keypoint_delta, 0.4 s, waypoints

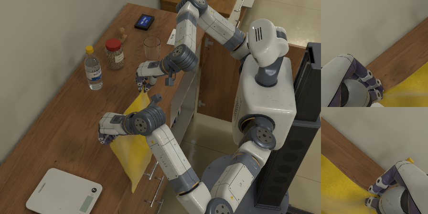R -67 989 963, -21 98 6, -94 -22 26, 0, tips 17 40 125, 23 52 126, 8 49 127, -13 47 122, -28 49 109. L -160 961 727, -20 97 9, 89 22 -41, 0, tips 15 -41 125, 21 -50 125, 5 -45 124, -12 -47 122, -27 -49 109. Base. Camera 1987, 0 75 66, 100 0 0

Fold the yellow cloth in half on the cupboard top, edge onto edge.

R517421495483497505484495505t502534482i496478490m498489494r500501500l500501500 L517425493486497507487495506t501488496i499507497m500502499r500500500l500500500 B500500500
